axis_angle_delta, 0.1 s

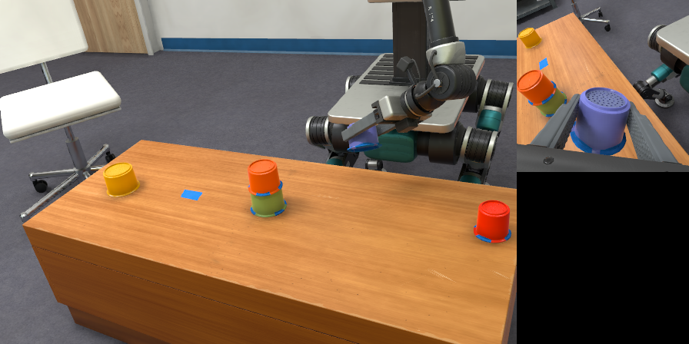R 493 8 546, -18 -78 -60, -82 46 -35, 66. Camera 1547 406 1118, -72 -48 -50, -48 87 -15

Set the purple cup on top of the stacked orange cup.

position: 2.1 -3.2 1.1; rotation: -0.57 0.29 0.77 12.4; gripper: 6.1
